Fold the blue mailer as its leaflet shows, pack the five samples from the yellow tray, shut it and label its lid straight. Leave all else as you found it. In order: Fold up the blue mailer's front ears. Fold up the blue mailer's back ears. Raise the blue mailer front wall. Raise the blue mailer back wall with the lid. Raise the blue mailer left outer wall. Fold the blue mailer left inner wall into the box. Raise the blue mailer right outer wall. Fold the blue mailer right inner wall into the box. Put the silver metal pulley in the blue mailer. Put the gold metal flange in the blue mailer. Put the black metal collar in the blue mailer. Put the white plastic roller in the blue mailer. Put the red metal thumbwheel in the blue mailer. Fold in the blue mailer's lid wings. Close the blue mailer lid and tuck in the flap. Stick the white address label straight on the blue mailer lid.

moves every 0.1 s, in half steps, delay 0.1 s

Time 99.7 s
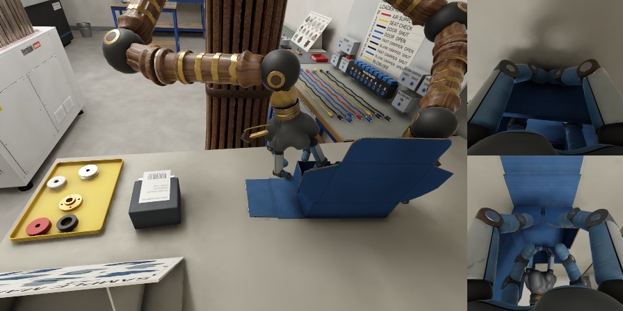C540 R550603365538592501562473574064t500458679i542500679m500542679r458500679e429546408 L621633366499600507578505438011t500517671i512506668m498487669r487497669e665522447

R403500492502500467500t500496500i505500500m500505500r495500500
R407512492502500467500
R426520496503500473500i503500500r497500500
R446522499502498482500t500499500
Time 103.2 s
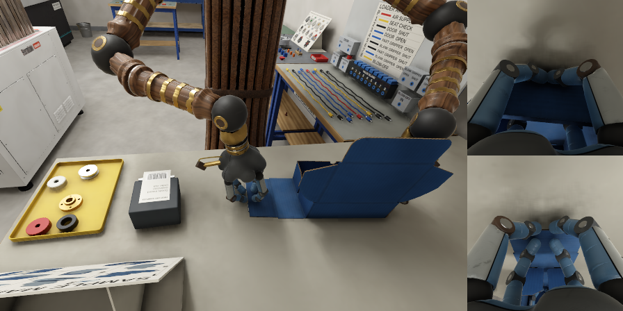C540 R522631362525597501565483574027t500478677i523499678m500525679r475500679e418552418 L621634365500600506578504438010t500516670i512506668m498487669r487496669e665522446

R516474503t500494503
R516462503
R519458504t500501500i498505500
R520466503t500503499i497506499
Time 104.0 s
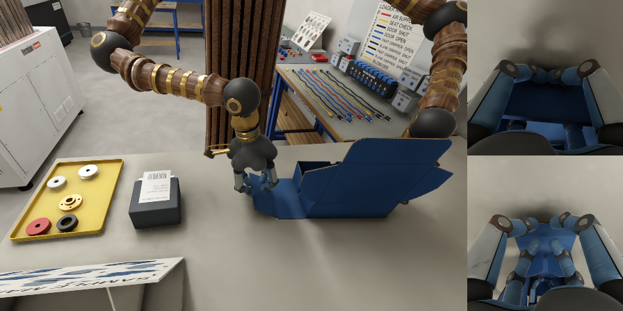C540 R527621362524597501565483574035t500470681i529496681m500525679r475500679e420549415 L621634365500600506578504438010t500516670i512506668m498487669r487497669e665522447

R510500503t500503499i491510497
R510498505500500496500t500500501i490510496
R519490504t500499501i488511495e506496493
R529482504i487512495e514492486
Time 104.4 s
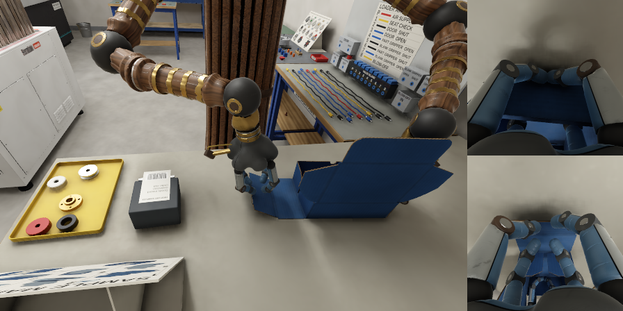C540 R527620362524597501564483575029t500476678i531495681m500525679r475500679e421549414 L621634365500600506578504438010t500516670i512506668m498487669r487497669e665522447

R541478506i486513494
R550480507i484513493
R556488507i483514493
R557498504i485514494
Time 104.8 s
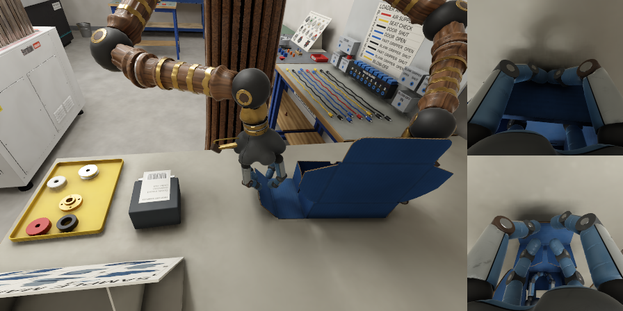C540 R532615362524597502564483575029t500476679i529497679m500525679r475500679e424546410 L621634365500600506578504438010t500517670i512506668m498487669r487497669e665522447

R549506505t500497501i492506497
R530496501i505494503
R514494503i509491504
Ri508492504
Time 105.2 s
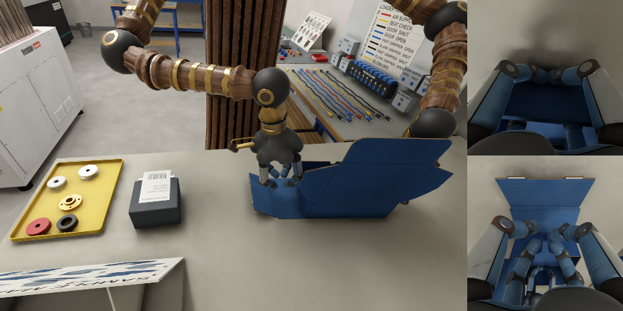C540 R542614363525597502564482574030t500475679i516508675m500525679r475500679e431547408 L621634365499600506578505438010t500516670i512506668m498486669r487496669e665522447

Ri505496502
hold
R498500501m500501500r499500500
R489498500499500498500i501500500
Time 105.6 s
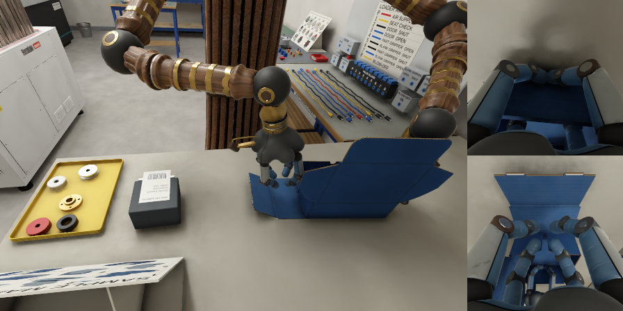C540 R543614363526597501564482574030t500475679i524500679m500525679r475500679e431547408 L621634365499600506578504438010t500516670i512506668m498486669r487496669e665522447

R474498499500500496500t500497500i503500500m500503500r497500500 L498520505
R452498499502500493500i503500500r497500500
R435500497500500489500r498500500e440510533
R428512497499500487500t500496500i504500500m500504500r496500500
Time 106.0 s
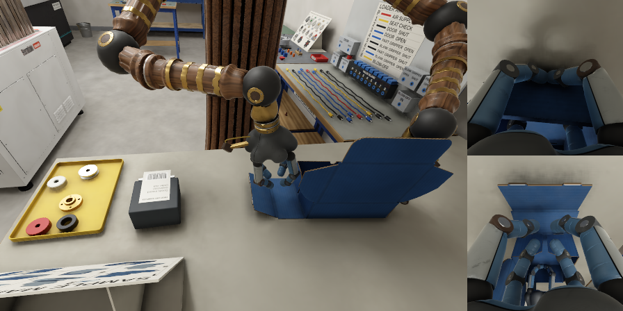C540 R537614363528596502564480574034t500473679i526500679m500527679r473500679e425548411 L621634365499600506578504438010t500516670i512506668m498486669r487496669e665522447

R430528496502500489500t500497500m500503500r497500500
R450546498502500489500t500496500i505500500m500504500r496500500
R472560500501500491500t500498500i503500500
R503558501
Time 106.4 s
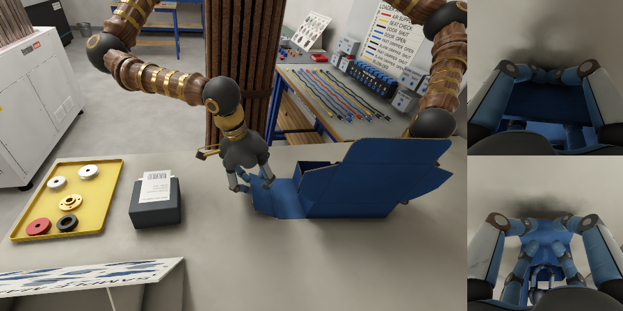C540 R524619362537593502562474574041t500469679i530500679m500530679r470500679e413553422 L621634365500600506578504438010t500516670i512506668m498486669r487496669e665522447

R530544501500500504500t500501500i499500500m501500500r501500500
R557524504498500511500m500499500r501500500
R570506504497500516500i499500500m500499500
R568488504499500515500e566474443
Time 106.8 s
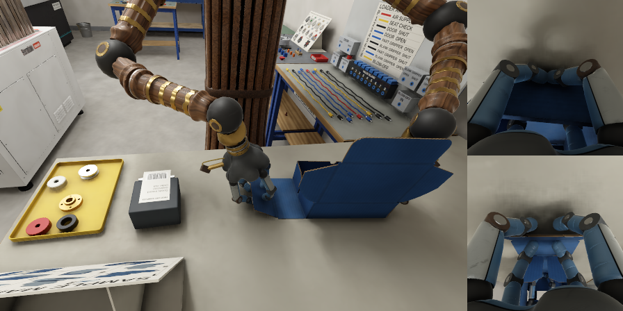C540 R529629362536593502562475574043t500469679i531500679m500531679r469500679e420556421 L621634365500600506578504438010t500516670i512506668m498486669r487496669e665522447

R562474504499500513500t500497500i503500500m500503500r497500500
R548456503497500510500
R543444505498500507500t500497500
R546438504t500496500i503501500m500503500r497500500
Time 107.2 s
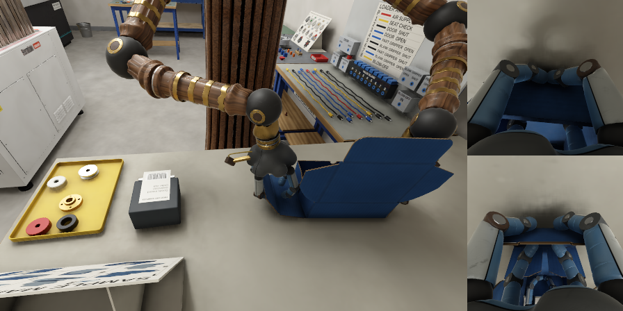C540 R542624363526597501564482574047t500466679i533499679m500533679r468500679e432551411 L621634365499600506578504438010t500516670i512506668m498486669r487496669e665522447

R554442507i503501500m500503500r497500500
R563450508t500495499i505502500m500504500r495500500
R566460509501500497500i504502500r497500500
R543466505502500493500t500495499i507502500m500505500r495500500e523488487
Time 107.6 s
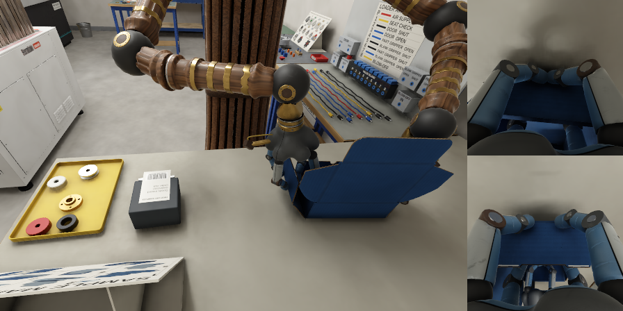C540 R554612364524597501565483574055t500461679i537499679m500536679r464500679e441546404 L621634365499600506578504438010t500516670i512506668m498486669r487496669e665522447

R509470501501500487500i506502500r496500500e484500504
R459472498500500478500t500494500i507502500m500505500r495500500e434520529
R420474498500500472500t500498500i505502499m500505500r496500500e399534555
R403480492501500470500t500498501i503500500m500505500r495500500e391542573
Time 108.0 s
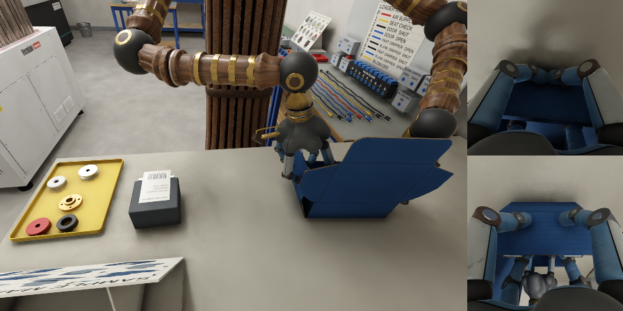C540 R556605365533594502563477574065t500456678i545500679m500541679r459500679e438546405 L621634365499600506578505438010t500516670i512506668m498486669r487496669e665522447

R401488493502500467500t500499500m500505500r496500500e401546584
R403500492504500466500i500499500
R407510492502500467500i499499500r498500500
R425520494503500473500
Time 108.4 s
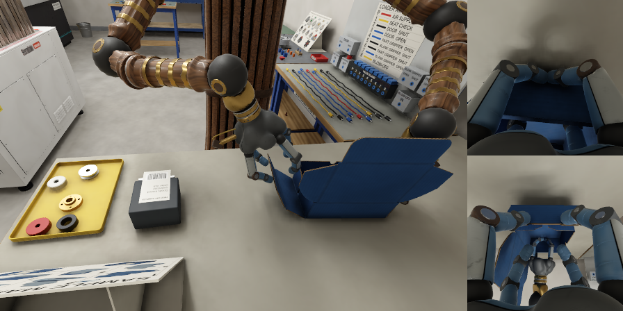C540 R536602363555584502555462574073t500453679i548500679m500546679r454500679e415556424 L621634365500600506578504438010t500516670i512506668m498486669r487496669e665522447

R445524497502498482500i499500500
R472518500501498491500
R491506499501500497500
hold
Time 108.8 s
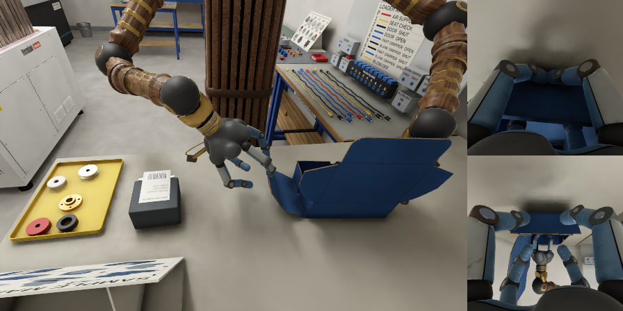C540 R524605362567574503548453574074t500453678i547500679m500547679r453500679e408563438 L621634365500600506578504438010t500516670i512506668m498486669r487496669e665522447

hold
R487514501
R475528501
R472546500501500497500
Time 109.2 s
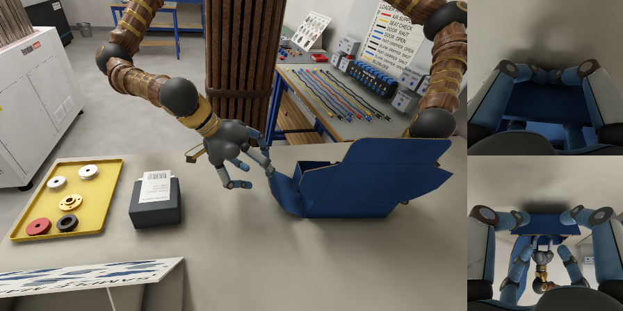C540 R523607362567574504548453574074t500453678i547500679m500547679r453500679e408563438 L621634365499600506578504438010t500516670i512506668m498486669r487496669e665522447

R483560500e505516519
R507566502e516516509
R533560502e529516498
R551530504e531508486
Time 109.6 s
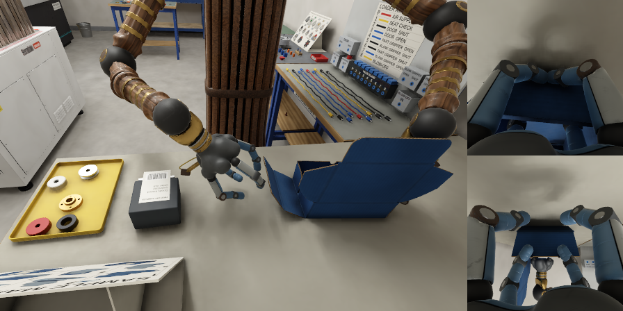C540 R520619362568573504548452573074t500453678i547500679m500547679r453500679e410567442 L621634365500600506578504438010t500516670i512506668m498486669r487496669e665522447

R559496503498502501500e526500477
R559476503
R559466503
R561470503500500500500
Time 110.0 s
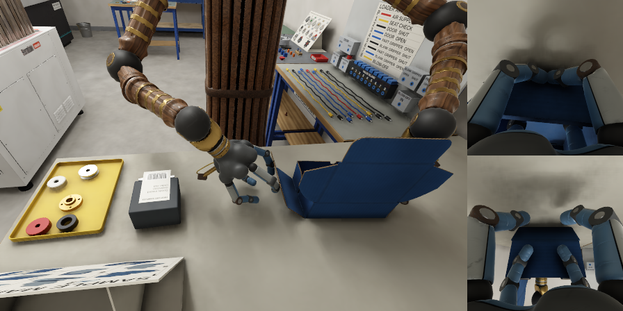C540 R532620362568573504548452573074t500453678i547500679m500547679r453500679e415568438 L621634365500600506578504438010t500516670i512506668m498486669r487496669e665522447

R563478504
R566488500501500497500
R568496500t500501500i499500500m500499500r501500500
R566492499502500499500t500502500i495500499m500495499r504500499e539486462
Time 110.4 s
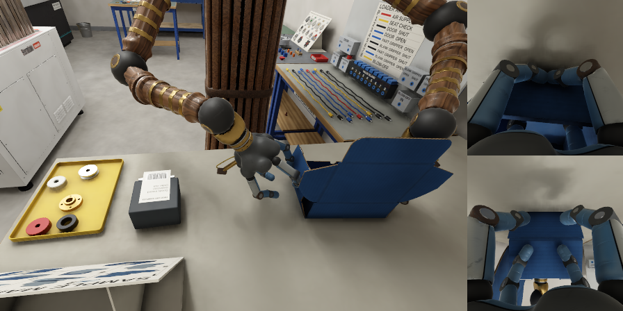C540 R546615363568573504548451573074t500453678i547500679m500547679r454500679e423566432 L621634365500600506578504438010t500516670i512506668m498486669r487496669e665522447

R561484498501500504500t500507498i489500497m500489497r510500497
R553488499499500513500t500514496i480500493m500480493r519501494
R549500505498500524500t500515495i479500492m499480493r518501494
R537522512497500537500t500515494i479500491m499479491r518502493
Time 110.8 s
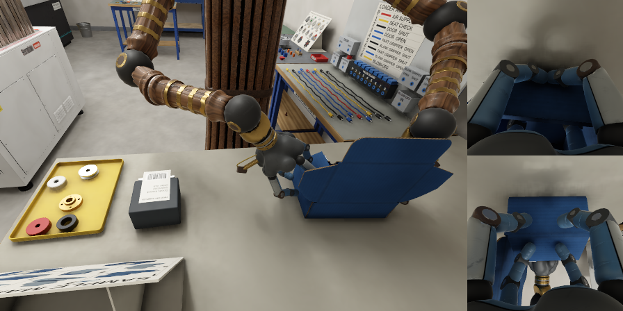C540 R559613362565576505550453573057t500460677i537500676m501536676r466498674e431562422 L621634365500600506578504438010t500516670i512506668m498486669r487496669e665522447

R523540515494500547500t500508498i489500497m500489497r509502498
R515548511496500551500t500498502i502502503m501503503r499500503
R515548505498500552500t500489507i518505510m502517509r483498509
R513540499499500549500t500490505i513505508m502513507r488498507e601446445
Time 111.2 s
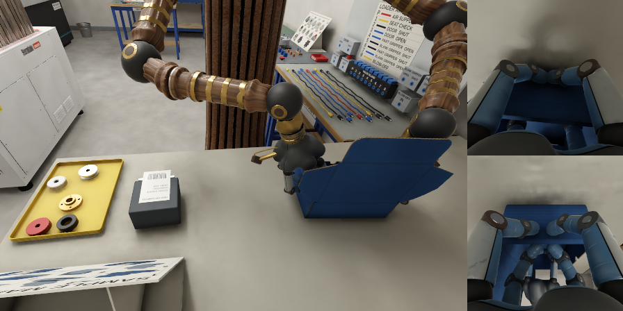C540 R563619364538592503561473574029t500473673i522495670m498522671r478502671e443552409 L621634365500600506578504438010t500516670i512506668m498486669r487496669e665522446

R506528493501500542500t500498501i502504502m502502502r498498502e595450458
R500516489503500531500t500504498i492500497m501492497r509500497e579462472
R498508490504500522500t500506498i490501497m501490497r510499497
R496504491503500514500t500505499i491501497m500492497r508499497
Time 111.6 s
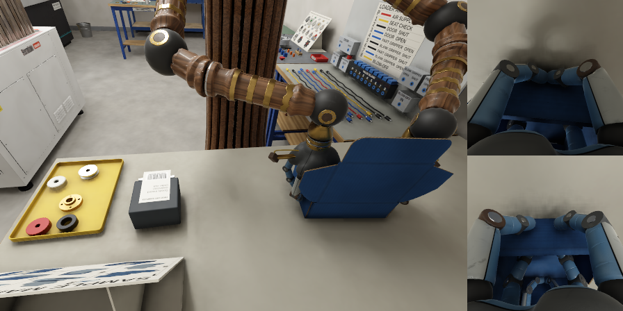C540 R564626363508600504567492574046t500466677i533499677m500531677r469501677e463542400 L621634365499600506578504438010t500516670i512506668m498486669r487496669e665522447

R495502491504498509500t500505499i492501497m500493497r507499497
R493500494t500505498i491501496m500493497r507499497
R494498496501500502500t500505498i491500496m501492497r508499497
Rt500505499i491500497m501491497r509499497
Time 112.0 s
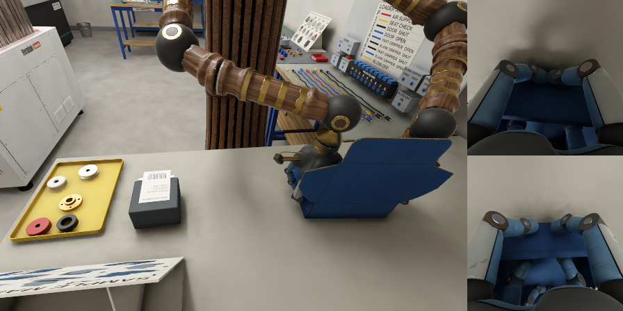C540 R564627361500600507566495575034t500472675i526500675m499525674r475501675e469539399 L621634365499600506578504438010t500516670i512506668m498486669r487496669e665522447

R493500498t500504499i491501496m501491496r509499496
R492502501t500505498i490501496m501490495r510499495
R493504503t500506498i489502496m501488495r511498495
R493506503i490502495m502487494r512498494
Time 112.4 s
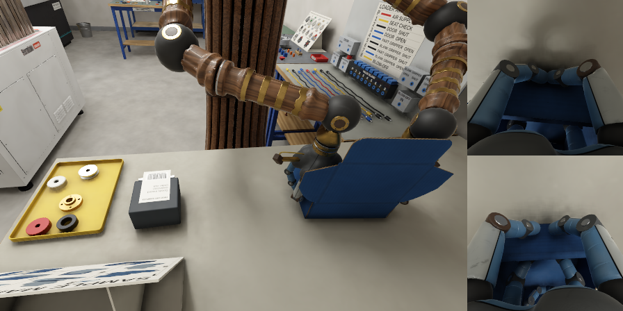C540 R563627361500600507566495575027t500476674i522499674m498522674r478502674e469540399 L621634365499600506578504438010t500516670i512506668m498486669r487496669e665522447

R493508503t500505498i490502495m502487494r513498494
R493512503i490502495m503487493r513498493
R494514502t500504498i490502495r513498493
R494516502t500504498m503488493
